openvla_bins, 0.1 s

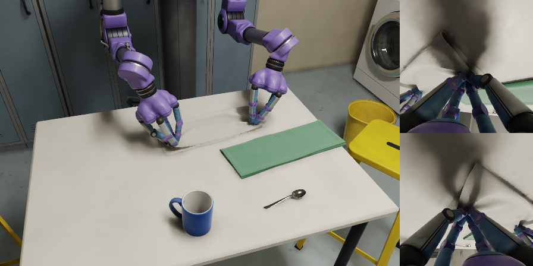R -89 20 1148, 36 77 52, 92 -40 -4, 0, tips 0 -7 180, 11 1 184, -1 7 179, -15 4 180. L 199 -53 1241, -28 91 31, 78 2 63, 1, tips 0 11 181, 9 1 183, 2 -10 183, -10 -4 184. Camera 769, 1 -78 -63

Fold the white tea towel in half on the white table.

128 128 128 128 128 128 0 128 127 128 129 128 129 128 130 129 127 128 129 128 128 128 128 128 128 0 128 130 129 130 128 129 128 126 129 126 128 129
